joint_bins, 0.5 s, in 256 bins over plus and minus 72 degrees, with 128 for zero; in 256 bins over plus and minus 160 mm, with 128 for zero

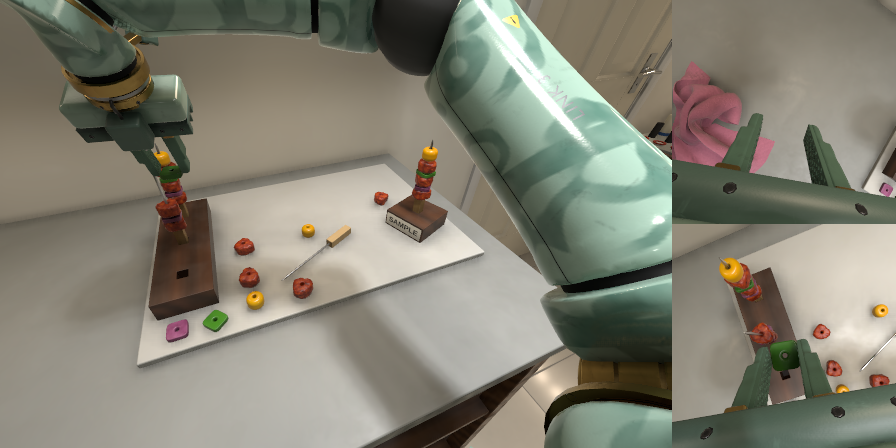R joints 136 13 -107 77 -115 104 50, 626 -88 214, 38 -16 -91, -40 -92 0, 28. L joints 109 50 -58 92 127 -136 -88, 598 326 250, 43 3 -90, 8 -100 1, 44. Torso joints 217. Base. Head -37 39. Camera 190 -52 401, 62 -47 -62, -61 -80 0

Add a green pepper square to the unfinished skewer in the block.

126 121 130 114 131 125 113 55 128 128 128 128 128 128 128 101 128 128 128 128 128 128
